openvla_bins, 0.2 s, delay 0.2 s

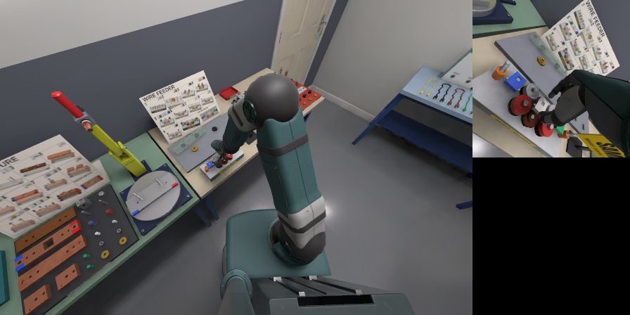R -84 -20 857, 12 44 89, -68 -62 40, 22, tips 15 21 124, 15 73 125, 6 44 74. Base. Head -2 57. Camera 804, 0 -54 -84

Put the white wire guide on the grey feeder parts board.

128 129 130 128 128 128 65 128 128 128 128 128 128 128 128 128 128 128 128 128 128
